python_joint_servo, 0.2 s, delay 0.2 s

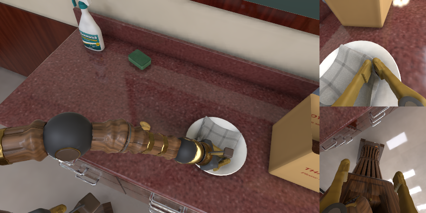R joints 154 2 58 113 -29 -57 71, 299 19 1143, 0 -1 -100, 0 -100 1, 100. L joints 95 -8 12 42 126 2 41, 764 70 920, 76 -22 -62, -28 -96 0, 2. Torso joints 443. Camera 443 -20 1574, 25 47 -85, 92 -39 6
right.servo_j([2.692, 0.036, 1.014, 1.974, -0.498, -1.002, 1.244])
right.gripper.move(0.100)
left.servo_j([1.659, -0.140, 0.213, 0.729, 2.191, 0.028, 0.709])
left.gripper.move(0.002)
torso.move(0.443)

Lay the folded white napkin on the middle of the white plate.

right.servo_j([2.693, 0.037, 1.014, 1.975, -0.498, -1.002, 1.244])
left.servo_j([1.662, -0.156, 0.206, 0.729, 2.192, 0.033, 0.721])
left.gripper.move(0.000)
